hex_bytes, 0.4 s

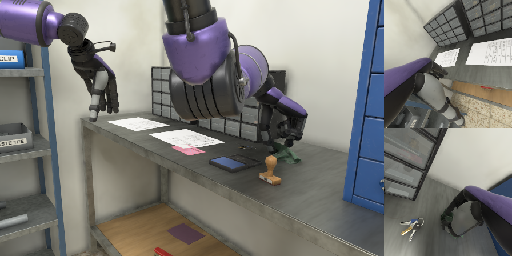R 321 303 1040, 0 100 0, 96 0 27, 7, tips 28 61 214, 29 113 217, 10 75 123, -17 70 110, -37 69 99. L -348 198 1160, 0 100 0, -11 0 -99, 168, tips 26 19 216, 37 -182 218, 7 -183 219, -22 -184 213, -49 -181 180. Camera 1207, 0 22 98, 100 -1 0

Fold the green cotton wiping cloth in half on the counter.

7FA7FE811800800800EC37EE79E82C7DC8668228068027A080880F7AB7F48127B8800800800800800800000800800800800800800800800800800800800800800800
